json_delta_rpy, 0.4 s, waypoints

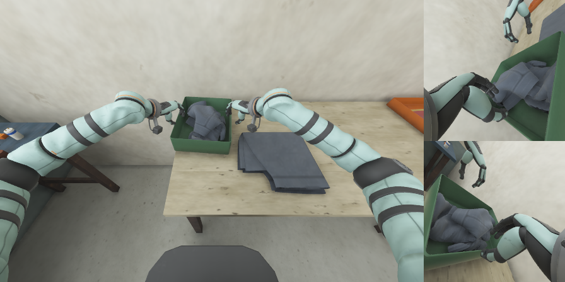R 603 -85 942, 27 14 -95, 71 64 30, 34, tips 13 16 104, 18 63 105, 3 63 105. L 603 137 940, 29 -12 -95, -74 59 -30, 35, tips 12 -15 104, 18 -63 105, 3 -63 106. Base. Head 0 40. Camera 169 0 1320, 64 0 -77, 0 -100 0

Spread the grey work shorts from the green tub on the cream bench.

{"right": {"position": {"x": -11.9, "y": 2.5, "z": 3.6}, "rotation": {"roll": 4.3, "pitch": 0.9, "yaw": -8.9}, "thumb": {"thumb_x": 0.1, "thumb_y": -0.2, "thumb_z": 0.0}, "index": {"index_x": 0.0, "index_y": 0.4, "index_z": 0.0}, "middle": {"middle_x": 0.0, "middle_y": -0.4, "middle_z": 0.7}}, "left": {"position": {"x": -16.2, "y": -3.8, "z": 4.4}, "rotation": {"roll": -4.9, "pitch": 1.3, "yaw": 11.6}, "thumb": {"thumb_x": 0.2, "thumb_y": -0.1, "thumb_z": 0.0}, "middle": {"middle_x": 0.0, "middle_y": -0.2, "middle_z": 0.1}}}
